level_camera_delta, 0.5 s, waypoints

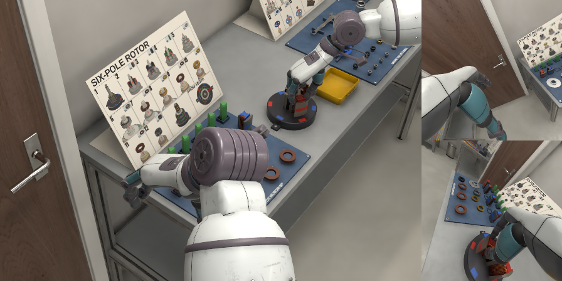R 271 1152 1304, -6 100 8, -94 -3 -34, 12, tips 21 35 153, 23 80 155, 9 56 78. L -61 805 613, 0 100 0, 86 0 -51, 119, tips 21 14 152, 30 -130 154, 6 -130 154. Camera 1242, 0 72 70, 100 0 0

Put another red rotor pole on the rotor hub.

R500501499500500500508t500494500i499506500m500498507 L500500499
